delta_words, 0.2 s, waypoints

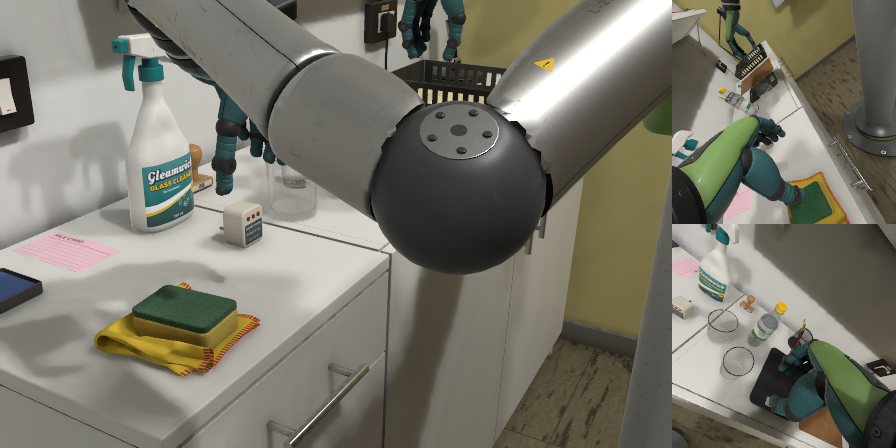R 142 195 1123, 0 100 0, -84 1 54, 39, tips 15 20 124, 21 73 126, 4 74 125, -12 75 121, -27 76 109. L -81 238 713, 1 100 0, -45 0 -89, 84, tips 15 3 125, 21 -96 125, 4 -96 125, -13 -97 121, -28 -97 106. Camera 424, 0 39 92, 100 -1 0

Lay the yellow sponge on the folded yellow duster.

done
